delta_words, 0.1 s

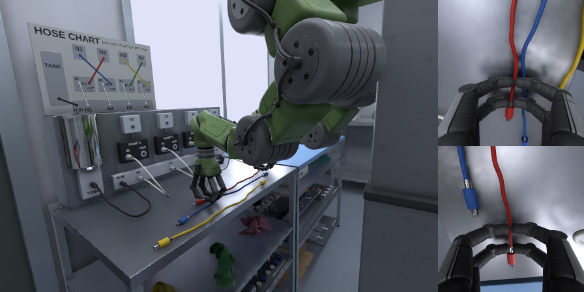R 194 310 1003, 2 100 2, -71 0 71, 1, tips 18 -10 131, 18 8 131, -18 9 130, -18 -10 130. L -52 310 692, -1 100 -2, 78 0 -63, 0, tips 19 12 130, 18 -4 131, -18 -9 130, -18 10 130. Base. Camera 1163, -1 18 98, 100 5 0

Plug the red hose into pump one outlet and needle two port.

R left 10 up 33 near 5 tipaway 1 ccw 2 tipleft 1 close 1t500506497i500490495m500492496r500509496 L left 1 up 30 away 3 cw 3t500495497i500509494m500510495r500490495 B500500500
